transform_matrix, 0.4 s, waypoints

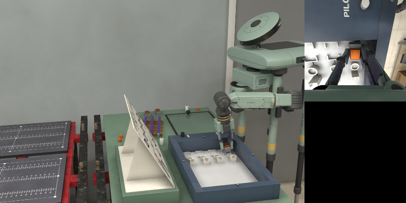R 499 254 867, -17 -5 -98, -95 28 15, 30. Base. Camera 1518 1678 1675, -38 -87 -32, -91 41 -2
matrix: -0.268 -0.947 -0.175 0.499 -0.959 0.280 -0.050 0.254 0.096 0.154 -0.983 0.867; gripper: 0.030
base: 0.000 0.000 0.000

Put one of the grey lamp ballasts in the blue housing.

matrix: -0.269 -0.949 -0.166 0.504 -0.959 0.280 -0.045 0.257 0.089 0.147 -0.985 0.862; gripper: 0.000
